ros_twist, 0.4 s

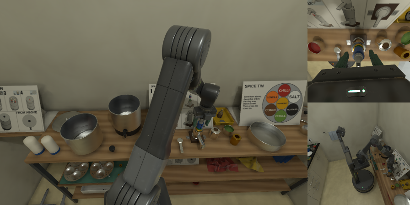R 375 -414 911, 0 0 -100, -12 -99 0, 64. Base. Camera -86 -23 1531, 74 -18 -65, -24 -97 0

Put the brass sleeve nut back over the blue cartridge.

twist: {linear: {x: -0.003, y: -0.006, z: 0.110}, angular: {x: 0.00, y: 0.00, z: -0.01}}
gripper: {position: 0.064}
cmd_vel: {linear: {x: 0.000, y: 0.000}, angular: {z: 0.000}}
